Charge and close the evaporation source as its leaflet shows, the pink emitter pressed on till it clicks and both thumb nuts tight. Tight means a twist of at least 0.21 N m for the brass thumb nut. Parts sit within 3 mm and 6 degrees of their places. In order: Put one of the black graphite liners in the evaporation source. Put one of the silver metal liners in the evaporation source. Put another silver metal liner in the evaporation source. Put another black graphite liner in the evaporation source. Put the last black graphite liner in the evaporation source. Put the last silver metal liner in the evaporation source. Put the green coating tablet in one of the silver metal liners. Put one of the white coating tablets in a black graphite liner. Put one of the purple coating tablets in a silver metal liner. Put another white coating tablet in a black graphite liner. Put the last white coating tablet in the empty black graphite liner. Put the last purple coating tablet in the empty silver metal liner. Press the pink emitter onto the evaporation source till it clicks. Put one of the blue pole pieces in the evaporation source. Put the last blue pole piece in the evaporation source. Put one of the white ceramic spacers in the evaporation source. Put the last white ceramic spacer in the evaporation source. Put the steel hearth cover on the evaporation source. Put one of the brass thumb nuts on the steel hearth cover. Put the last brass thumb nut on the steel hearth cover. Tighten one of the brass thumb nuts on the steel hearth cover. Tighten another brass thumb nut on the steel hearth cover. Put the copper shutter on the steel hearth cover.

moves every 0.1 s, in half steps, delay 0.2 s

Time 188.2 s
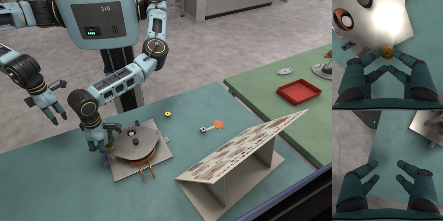C546 R389631372500600500575500433039t518473631i519527631m481528631r481473631e325553408 L438647348500600500493500400022t518518630i519480631m481494626r481507626e487587407

L502512504
L502512504
L502512504
L502512504
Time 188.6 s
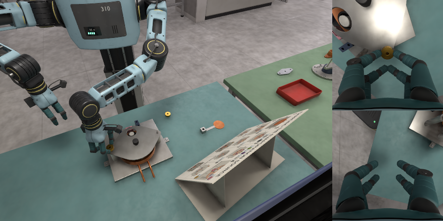C546 R389631372500600500575500433039t518473631i519527631m481528631r481473631e325553408 L438650348500600500493500400022t518518630i519480631m481494626r481507626e487588407

hold
hold
hold
R514502497500486500500t500496500i500504500m500504500r500496500 Lt500494498i500510497m500502499r500497499
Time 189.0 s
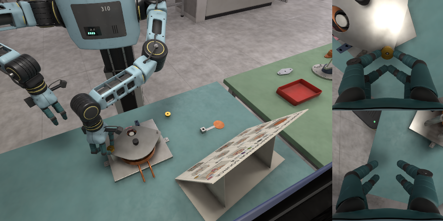C546 R389631372500600500575500433039t518473631i519527631m481528631r481473631e325553408 L438651348500600500493500400022t518518630i519480631m481494626r481507626e487588407

R529504492500468500500 L501500502t500499500i500499500m500499500r500499500
R548508484500438500500m500503500r500497500 Lt500502500i500498500m500498500r500502500
R565510478500412500500 L504494503t500504500i500496500m500496500r500504500
R577512474500390500500e570506453 L505470506500498500500t500511500i500490500m500486502r500515502
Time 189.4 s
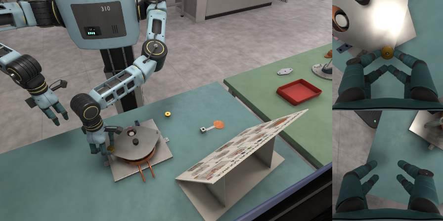C546 R392632372500600500581500441045t518469631i519530631m481530631r481470631e328554405 L438651348500600500493500400024t518519631i519479631m481493626r481507627e486588407

R583514473499380498500e576508455 L513444512500494500500t500511500i500488500m500481503r500519503
R585514472497376499500e579512457 L534428536501484502500t500507500i500494500m500483503r500517503
R585514472497374499500e579518462 L560432561501472502500m500488502r500511502
R587514472497372499500e581522465 L584456585501460502500m500493501r500506501
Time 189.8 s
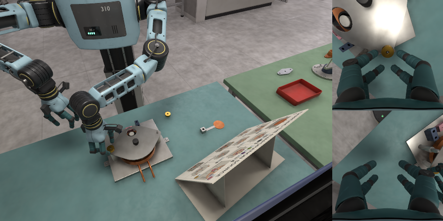C546 R403634367500600501600500497046t518469631i519531631m481531631r481469631e340555398 L438646349500600499494499400045t518530631i519469631m481479629r481522629e491587407

R587514472499372498500e581526470 L597484598502454499500m500496501r500504501
R587514472499372498500e587524473 L603508605502450499500
R585514472499372498500 L602524607504448498500
R584514471497372499500 L600536608504448500500
